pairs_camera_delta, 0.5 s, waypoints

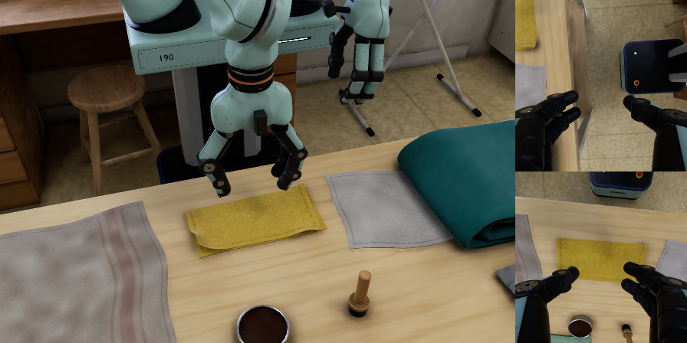R -8 11 789, 0 74 67, 96 -20 21, 71, tips 0 -48 177, 15 46 178, -15 46 178. L 168 -175 979, -18 76 62, -27 -65 71, 71, tips 0 48 177, 15 -46 178, -15 -46 178. Camera 630, 0 -74 -67

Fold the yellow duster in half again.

R: position x=+4 y=+42 z=+32 rotation rx=+0.1 ry=+0.1 rz=+0.1 grip=+1 thumb thumb_x=+0 thumb_y=+0 thumb_z=+0 index index_x=+0 index_y=+0 index_z=+0 middle middle_x=+0 middle_y=+0 middle_z=+0 | L: position x=+0 y=+0 z=+0 grip=+1 thumb thumb_x=+0 thumb_y=+0 thumb_z=+0 index index_x=+0 index_y=+0 index_z=+0 middle middle_x=+0 middle_y=+0 middle_z=+0
